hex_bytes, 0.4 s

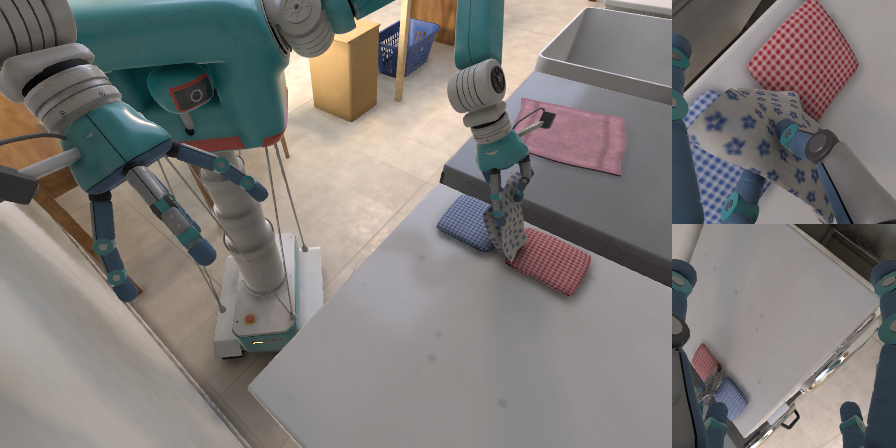R -147 245 200, 47 80 -36, -47 58 67, 126, tips 0 -73 123, 73 0 123, 0 73 124, -73 0 123. L 303 465 451, 45 83 -35, 66 -56 -49, 0, tips 0 2 124, 76 0 122, 0 -11 126, -75 0 122. Camera 572, -5 76 65, 100 6 0

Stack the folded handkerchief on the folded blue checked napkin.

80080080080080080000080080080080080080080080080080080080082060D800800800800FFF800800800800800800800800800800800800
